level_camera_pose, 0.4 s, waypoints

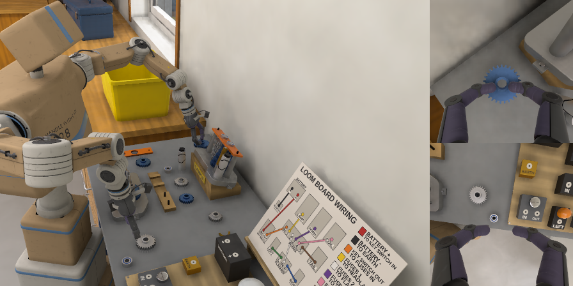R -184 843 891, 17 98 9, 47 0 -88, 36, tips 0 -27 130, 0 26 131. L 2 938 1575, 40 91 -9, -22 0 -98, 19, tips 0 19 131, 0 -16 131. Base. Camera 1865, 3 51 86, 100 -7 0
R454711473517598509547500412036t500500500i500500500 L501735644540591491478500402019t500500500i500500500 B500500500

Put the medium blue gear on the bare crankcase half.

L494718629538591486465500406005t500485490i500522485
